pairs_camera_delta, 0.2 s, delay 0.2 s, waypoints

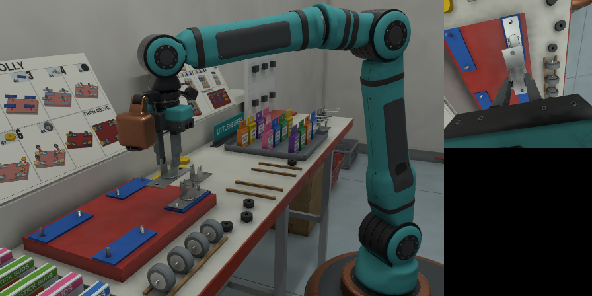R -117 26 896, 3 95 30, 91 10 -40, 29. Base. Camera 447, -2 -95 -30

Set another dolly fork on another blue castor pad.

position x=-50 y=+31 z=-95 rotation rx=-0.2 ry=-3.0 rz=-0.9 grip=-12 | base forward=+0 left=+0 turn_left=+0.0
